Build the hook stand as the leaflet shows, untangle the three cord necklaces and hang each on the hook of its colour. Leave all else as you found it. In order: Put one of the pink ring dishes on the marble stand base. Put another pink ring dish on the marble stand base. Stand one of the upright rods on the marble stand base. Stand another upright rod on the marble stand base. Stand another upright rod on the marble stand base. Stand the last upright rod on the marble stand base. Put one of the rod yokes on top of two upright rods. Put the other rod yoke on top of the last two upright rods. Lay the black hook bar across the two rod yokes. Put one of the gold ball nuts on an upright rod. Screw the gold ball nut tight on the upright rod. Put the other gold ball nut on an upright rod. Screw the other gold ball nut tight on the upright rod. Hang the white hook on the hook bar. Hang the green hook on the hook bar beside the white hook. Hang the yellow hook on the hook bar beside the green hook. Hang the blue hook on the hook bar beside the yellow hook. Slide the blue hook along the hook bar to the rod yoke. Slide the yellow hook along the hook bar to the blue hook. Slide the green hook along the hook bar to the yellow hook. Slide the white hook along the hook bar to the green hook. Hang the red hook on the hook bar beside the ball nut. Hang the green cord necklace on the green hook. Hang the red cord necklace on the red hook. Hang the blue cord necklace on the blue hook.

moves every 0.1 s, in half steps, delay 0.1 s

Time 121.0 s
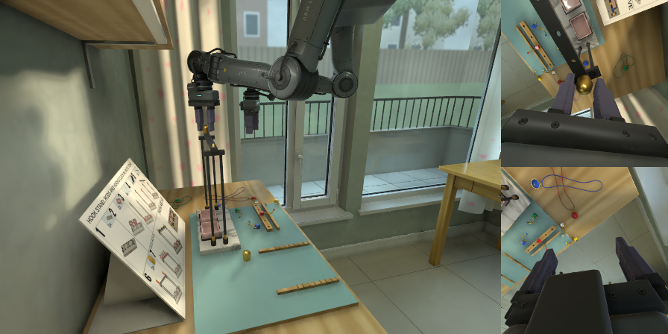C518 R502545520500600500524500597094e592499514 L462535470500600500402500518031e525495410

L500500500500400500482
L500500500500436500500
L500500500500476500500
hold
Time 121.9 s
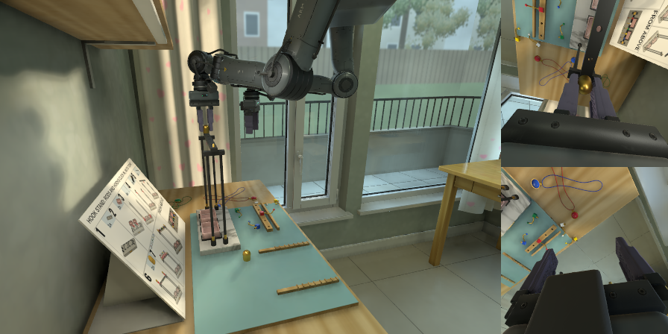C518 R502544520500600500524500597094e592499514 L462535470500600500400500493022e524495409

L500500500500606500500
L500500500500608500500
L500500500500608500500
L500500500500608500500
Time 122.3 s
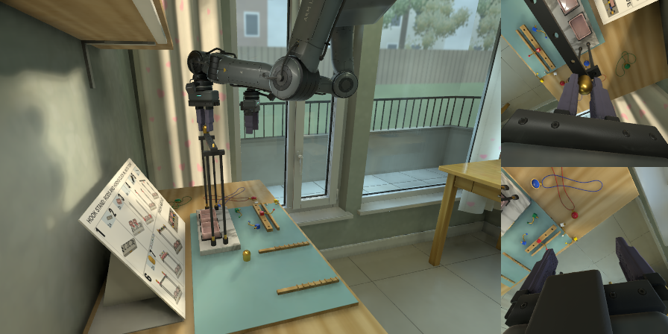C518 R502544520500600500524500597094e592499514 L462535470500600500420500560022e528496411

L500500500500608500500e509500508
L500500500500608500500
L500500500501608502500
L500500500501606502500
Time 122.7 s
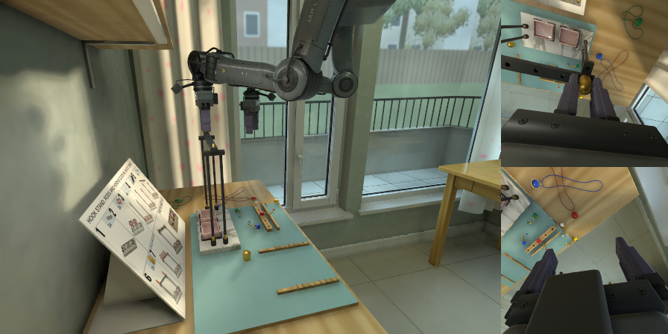C518 R502544520500600500524500597094e592499514 L462535470500600500490500600022e531496414

L500500500500606500500
L500500500500600500510
L500500500500564500509
L500500500500518500500
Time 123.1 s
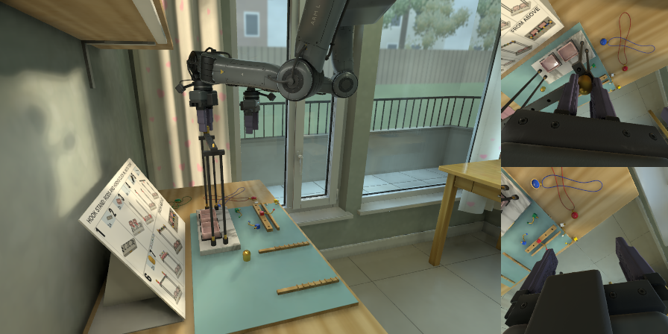C518 R502545520500600500524500597094e592499514 L462535470500600500555500584026e532495418

L498500501500460500500
L500500500500412500500
L499500498500394500500
L500500500500392500500
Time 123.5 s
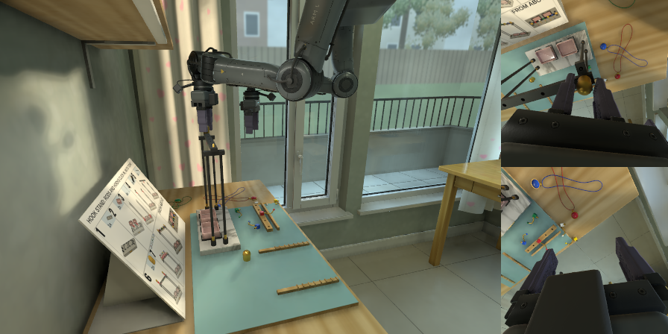C518 R502545520500600500524500597094e592499514 L462535470500600500496500600031e531496415

L500500500500392500500
L500500500500392500500
L500500500500392500500e482500481
L500500500500392500500
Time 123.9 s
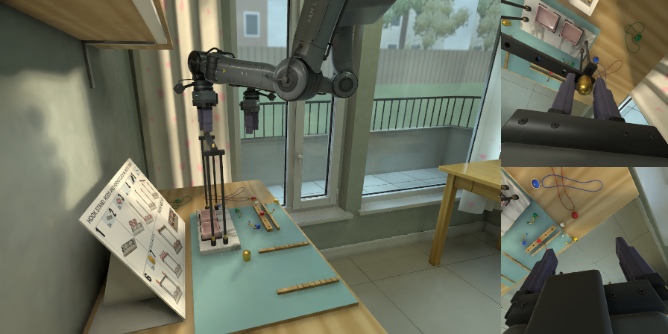C518 R502545520500600500524500597094e592499514 L462535470500600500423500564031e529496411

L500500500500394500500
L500500500500394500500
L500500500500392500500
L500500500500398500482
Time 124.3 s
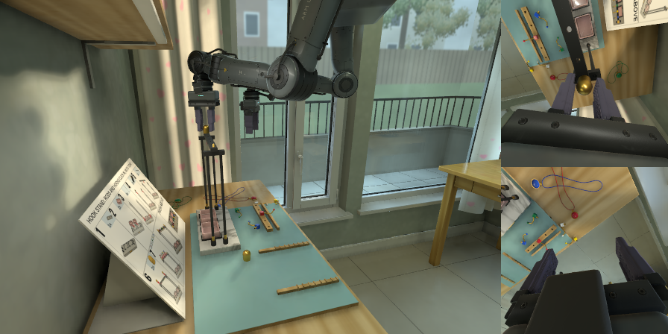C518 R502544520500600500524500597094e592499514 L462535470500600500400500498031e525495409

L500500500500436500500
L500500500500476500500
hold
hold
